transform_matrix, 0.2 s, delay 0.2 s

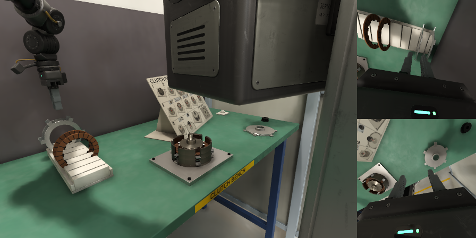R 442 -281 242, 0 0 -100, 0 -100 0, 58. L 608 407 194, -2 -1 -100, 95 31 -3, 22. Base. Camera -177 302 328, 87 -40 -29, -43 -90 -4
right matrix: 1.000 -0.004 0.001 0.442 -0.004 -1.000 -0.003 -0.281 0.002 0.003 -1.000 0.242; gripper: 0.058
left matrix: -0.310 0.950 -0.025 0.608 0.951 0.310 -0.014 0.407 -0.005 -0.028 -1.000 0.194; gripper: 0.022
base: 0.000 0.000 0.000

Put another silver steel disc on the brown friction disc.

right matrix: 1.000 -0.004 0.001 0.442 -0.004 -1.000 -0.003 -0.282 0.001 0.003 -1.000 0.242
left matrix: -0.302 0.953 0.002 0.614 0.953 0.302 -0.002 0.410 -0.003 0.001 -1.000 0.170; gripper: 0.023
